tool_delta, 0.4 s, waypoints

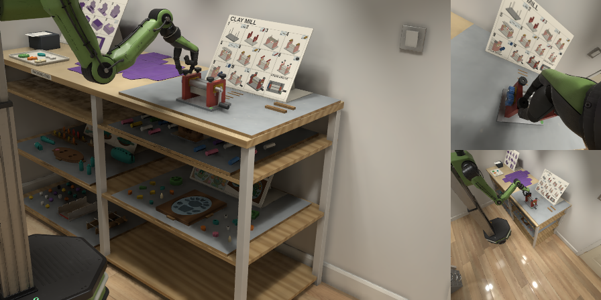R -128 518 2016, 0 100 0, 88 0 48, 12, tips 15 28 124, 16 65 125, 6 44 72, -10 40 63. Base. Camera 652, 1 38 92, 100 -3 0

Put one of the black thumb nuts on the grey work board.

R496482458500500501488t501510497i501489497m500500496r500500496 B500500500
